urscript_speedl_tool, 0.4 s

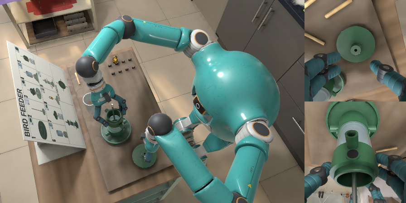R -87 872 394, 34 88 -34, 72 -1 70, 62, tips 0 -42 146, 12 37 147, -12 37 147. L 44 896 279, -10 99 2, -11 0 -99, 44, tips 0 31 146, 12 -30 147, -12 -30 147. Base. Camera 1019, 6 88 47, 100 -7 0

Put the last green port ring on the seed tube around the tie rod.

speedl(in_tool([0.000, 0.007, 0.000, 0.00, 0.00, 0.00]), a=5) # right
rq_move(112) # right
set_thumb([0.000, -0.028, 0.000]) # right
set_index([0.000, 0.023, 0.001]) # right
set_middle([0.000, 0.023, 0.002]) # right
speedl(in_tool([0.000, 0.000, 0.000, 0.00, 0.00, 0.00]), a=5) # left
rq_move(167) # left
set_thumb([0.000, 0.000, 0.000]) # left
set_index([0.000, 0.000, 0.000]) # left
set_middle([0.000, 0.000, 0.000]) # left
set_base([0.000, 0.000, 0.000])
